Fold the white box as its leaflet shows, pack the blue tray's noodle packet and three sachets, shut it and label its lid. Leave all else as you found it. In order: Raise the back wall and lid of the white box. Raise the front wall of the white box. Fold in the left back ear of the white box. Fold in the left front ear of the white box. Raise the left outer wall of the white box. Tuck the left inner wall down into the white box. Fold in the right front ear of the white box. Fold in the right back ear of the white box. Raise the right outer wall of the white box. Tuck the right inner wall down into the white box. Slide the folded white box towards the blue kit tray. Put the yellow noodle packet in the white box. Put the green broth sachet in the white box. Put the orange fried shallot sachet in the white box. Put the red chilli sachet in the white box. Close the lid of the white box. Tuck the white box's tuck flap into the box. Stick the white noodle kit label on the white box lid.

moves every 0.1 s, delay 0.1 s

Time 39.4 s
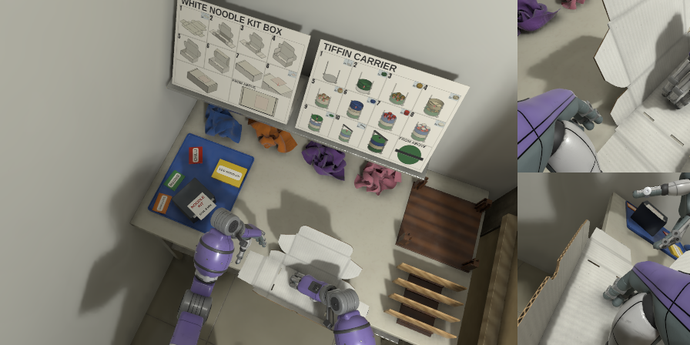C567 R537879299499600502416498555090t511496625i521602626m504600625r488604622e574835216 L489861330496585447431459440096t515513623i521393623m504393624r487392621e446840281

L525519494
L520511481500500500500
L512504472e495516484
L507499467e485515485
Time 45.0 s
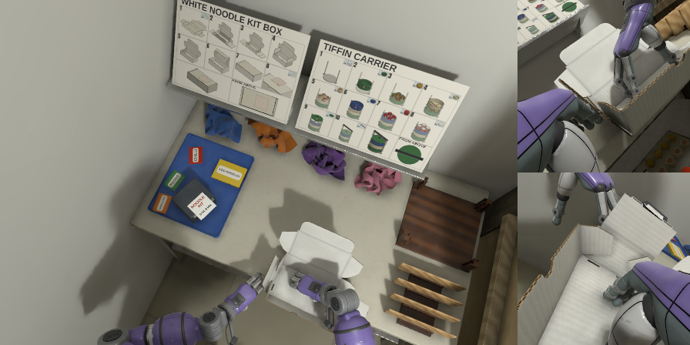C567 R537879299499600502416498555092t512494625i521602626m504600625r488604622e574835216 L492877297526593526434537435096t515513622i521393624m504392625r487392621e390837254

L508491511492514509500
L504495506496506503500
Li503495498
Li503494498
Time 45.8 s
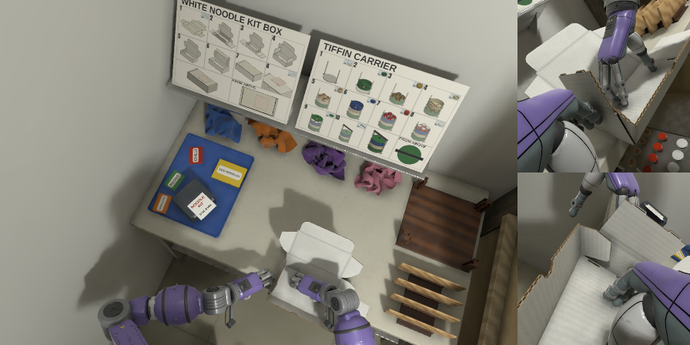C567 R537879299499600502416498555092t511494625i521602626m504600625r488604622e574835216 L494873301519598507418519446096t515515621i520392623m504391624r487390620e392826271

L501513514475496489500t500516488i504475475m500484487r500483487
L504510516475496488500t499512490
L509506518476495487500t499506493r500493494
L514502521476495487500t500502497i501496496m500497498
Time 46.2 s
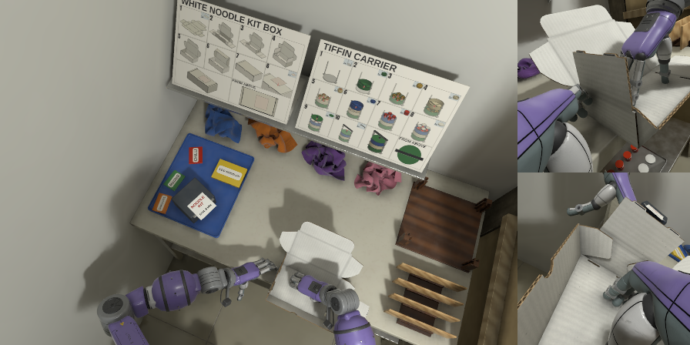C567 R537879299499600502416498555092t511494625i521602626m504600625r488604622e574835216 L495877306536590474424512436096t515534609i523365599m504373610r487371607e393823274

L518500522477496486500i500500501
L521498523477495485500i499499501
L521499522478495486500i498506509
L520499513484497489500i498508510
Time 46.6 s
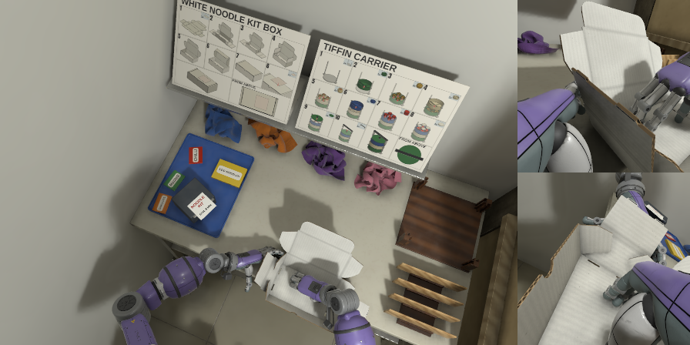C567 R537879299499600502416498555092t511494625i521602626m504600625r488604622e574835216 L503876314556566450431504428096t515536606i523362596m504370608r487369605e403831276

L519500499492499494500i498508509
L515501490497499497500
L511501486499498499500
L505500484499496500500i501501502
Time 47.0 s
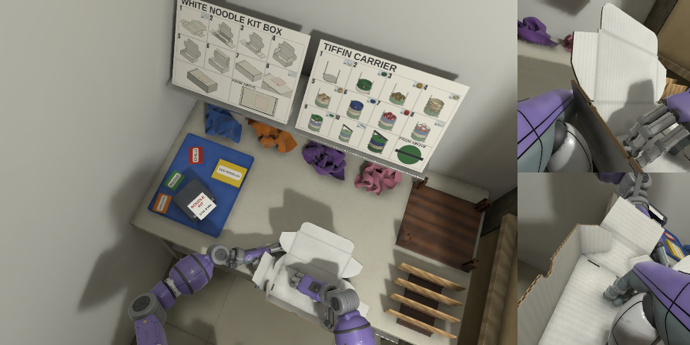C567 R537879299499600502416498555092t512494625i521602626m504600625r488604622e574835216 L511875315564550443433500425096t515536606i520369606m504370608r487369605e411838276

L499500484500494500500i502502502
L499501486500491500500i502503503
L502502492500487501500
L504502497501487501500i501503502
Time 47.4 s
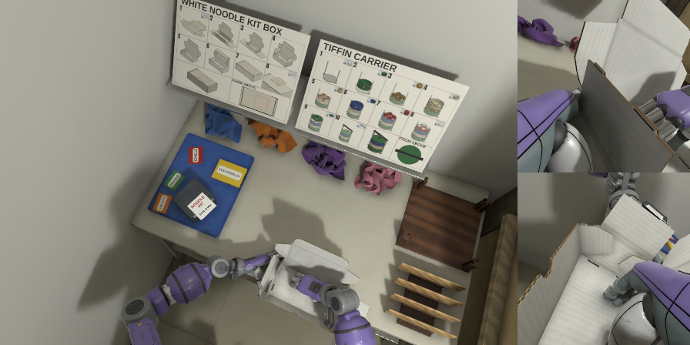C567 R537879299499600502416498555092t512494625i521602626m504600625r488604622e574835216 L512875310570550449442500419096t515536606i521369606m504370608r487369605e405837273

L503500498501489500500i501503502
L503500499500491500500
L504500500500492499500i500501501
L504500500i499499500e500505496
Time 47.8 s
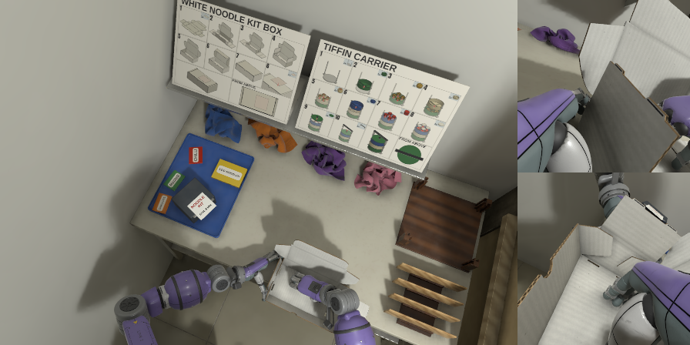C567 R537879299499600502416498555092t512494624i521602626m504600625r488604622e574835216 L513875309577551462456499410096t513537605i522372608m504370608r487369605e401832274

Lt504500501i499499499
Lt505500501i499499499
Lt506499502
Lt505500501i500505505m500504504r500505504
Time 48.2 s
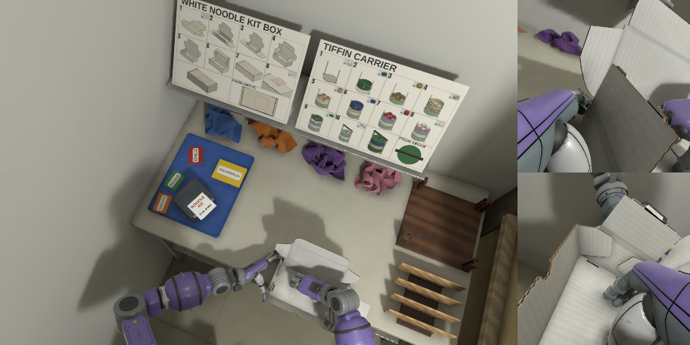C567 R537879299499600503416498555093t511492624i521602626m504599624r488604622e574835215 L513875309579550464459500409096t511537605i521371607m504370608r487369605e400831275

Li500511509m500510508r500510508
Lt504500501i500504503m500512510r500512510
Li501499498m500512509r500511509
Lt504500500m500512508r500512508
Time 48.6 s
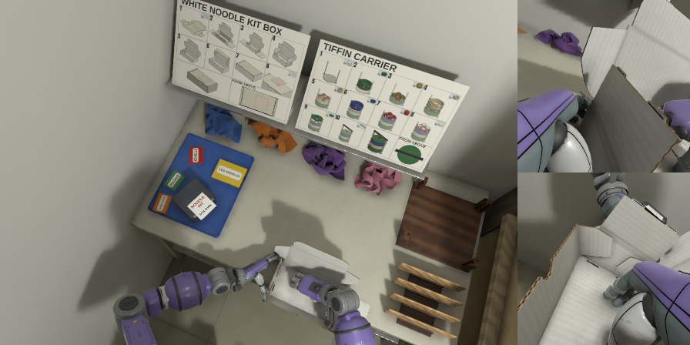C567 R537879299499600503416498555093t511492624i521602626m504598624r488604622e574835215 L513875309579550464459500409096t511537606i520374612m504376614r487376610e400831275

Lm500510506r500513507
Lt504494504i500506504m500501499r500499499
Lt504494505m500501498
Lt503492506i500507505m500502498r500496497
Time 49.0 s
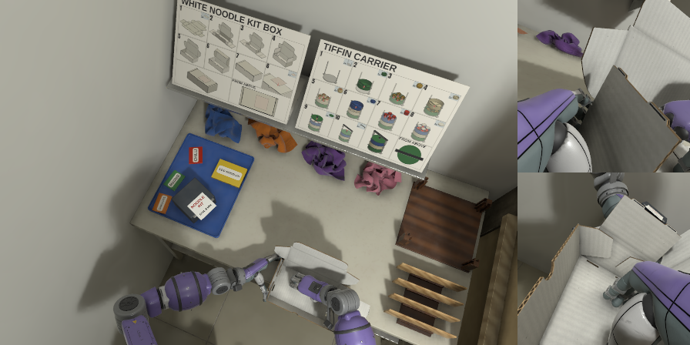C567 R537879299499600503416498555093t511492624i521602626m504598624r488604622e574835215 L513874309579550465459500409096t512537605i521372608m504384622r487388619e400831274

Lt503492507i500505503r500500499
Lt504491507r500502501
Lt504491507i500504502m500503501r500501500
Lt504490507i500505503m500504502
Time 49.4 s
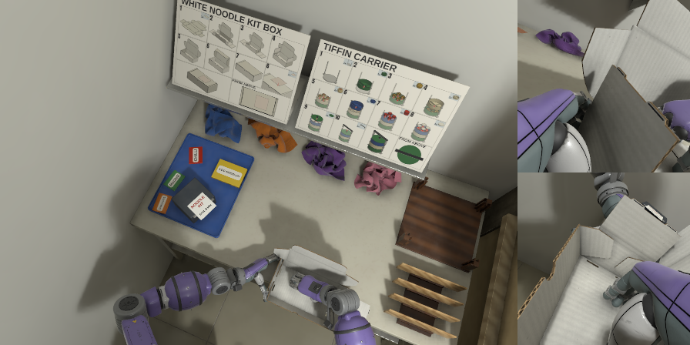C567 R537879299499600503416498555093t511492624i521602626m504598624r488604622e574835215 L513874309579550464459500409096t511535608i521379613m504384619r487385616e400831275

Lt504489507i500505503m500505502r500501500
Lt504493505i500502502m500503501r500499500
Lt503498501i500499500r500498500
Lt502504497i501500500
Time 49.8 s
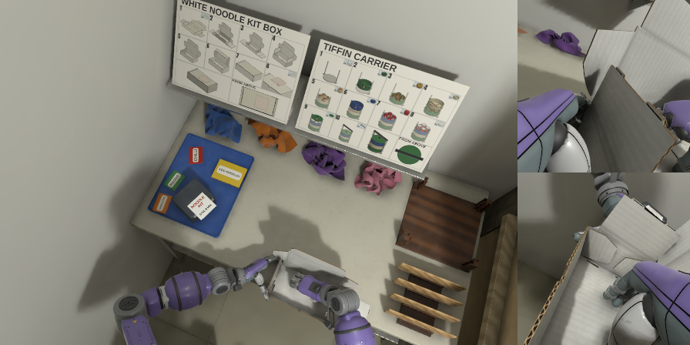C567 R537879299499600503416497555093t511492624i521602626m504598624r488604622e574835215 L513874309579550464459500409096t512527614i521381615m504385620r487386616e400831275

Lt500502498i500507504m501507503r500501500
Lt500494504r500502501
Lt500492506i500505504m500505503
Lt500492505i501502502
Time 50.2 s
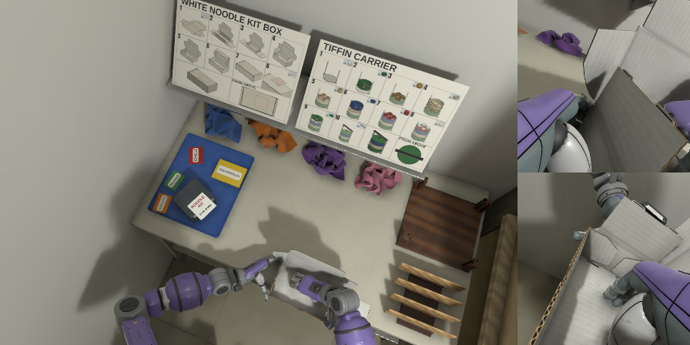C567 R537879299499600503416498555093t511492624i521602626m504599624r488604622e574835215 L514875309579550465460500408096t512532611i521383617m504388621r487385617e401832274

Lt500496502i501503502m500504502
Li501505502m500506501r500501500
Lt499498501i500507503
R502505497499498498500t504498500m500506501r500501500
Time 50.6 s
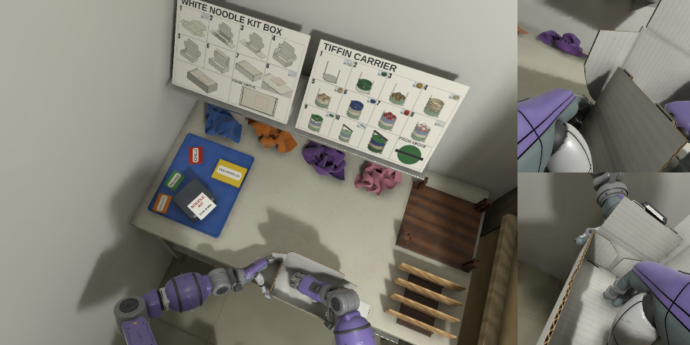C567 R537879299499600503416498555093t511492624i521602626m504599624r488604622e574835215 L514875309580550465460500408096t513525616i521383617m504388622r487386617e401833274

R504483497505492497500t504494498i500506498m500509499r500504498 Lt498497501i500506502m500507501
R502460500508490497500t503488495i500511495m501513496r500509496
R495444504506494498500t501488494i500514493m500511495r500510495 Lt497496502i500507503m500508502
R487445506t500493496
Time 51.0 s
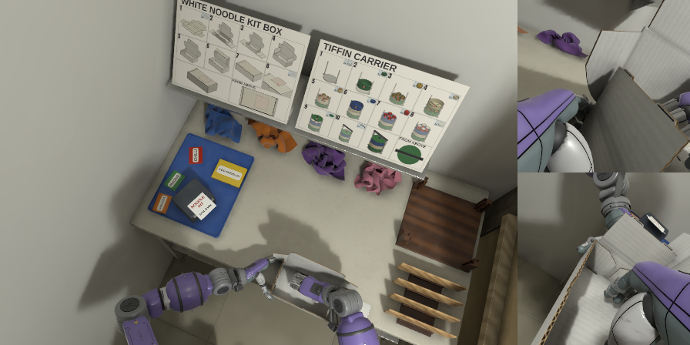C567 R539871299501600510412497547096t515486622i521606624m504607624r487608620e577833215 L514875309579550465460500408096t513524616i521385617m505389622r487387617e401833274

R484445508 Lt497495502i500508503m500509502
R478453510499499500500
R465472515r500501500 Lt497489503i500513505m499514503r500501500
R461497518
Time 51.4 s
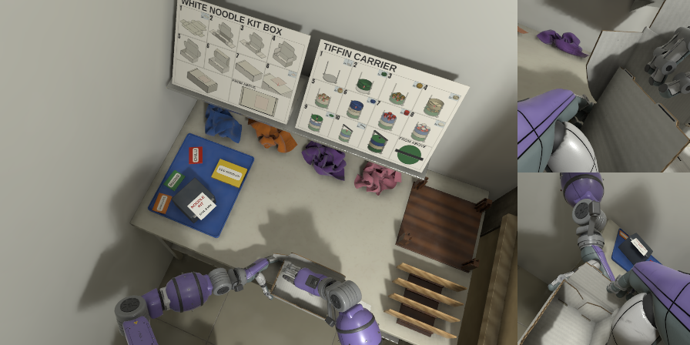C567 R531847302502599511411497545096t515480619i521613621m504615620r487615616e577824224 L514875309579550465460500408096t512523617i522386618m505389623r487387617e401833273

R472522513 Lt497488504i500514506m499515504
R489533505
R510523496 Lt497487504i500515505m499516502
R523510490
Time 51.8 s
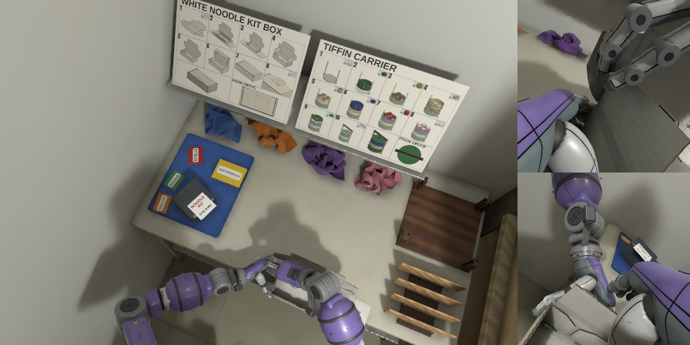C567 R519853307502599510411497545096t515479618i521613621m504615620r487616616e569826229 L514875310580550465460500408096t512522617i522386619m506390624r487388617e401833273

R526506488 Lt498484505i500516505m498516502
R525510488i501504497e515502482
R520516491i501505496
R518523492i501505496
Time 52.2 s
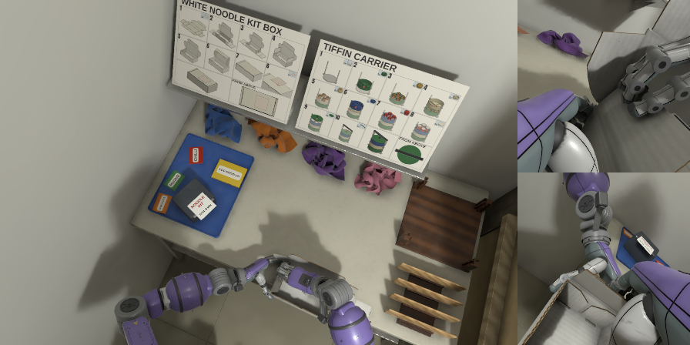C567 R528856303502599511411497545096t515479618i521614621m504615620r487616616e575828222 L514875310580550465460500408096t512523617i522388619m506390624r487388617e401833273

R513527494i501504495
R509530496i500504495
R504532498i500504494 Lt499485505i500516505
R501532500i500498501
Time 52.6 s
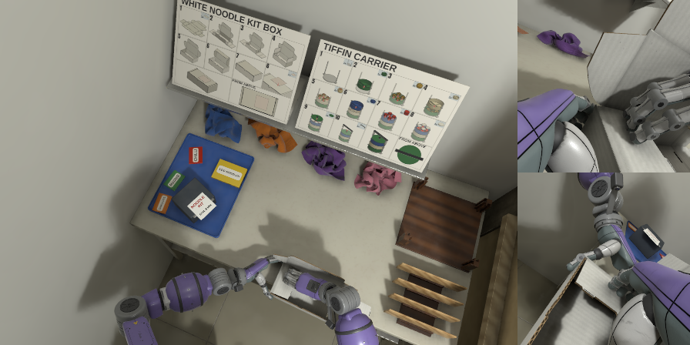C567 R535865300501599511411496545096t515479618i521618618m504616619r487616616e576832217 L514875309580550465460500408096t512522617i522388619m505391625r487388617e401833273

R497532501i500495504m500497502
R493527503i500493506m500499501
R490516504i500496503
R489505505m500501500
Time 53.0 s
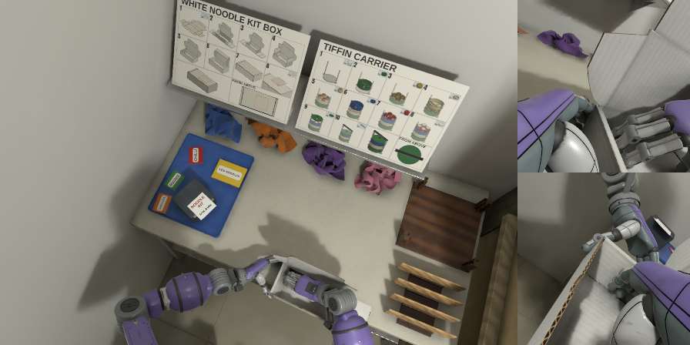C567 R535878300501599511411496545096t515479618i521615618m504615620r487616616e573836216 L514875310580550465460500408096t512523617i522388619m505391625r487388617e401833273

R487503505t504501500i500503499m500504499
R486503506t502502500i500505498m500506498
R484504506i500507497m500508497
R484504506t501501500i500509496m500510497r500504498 Lt502485505i501517506m499516502
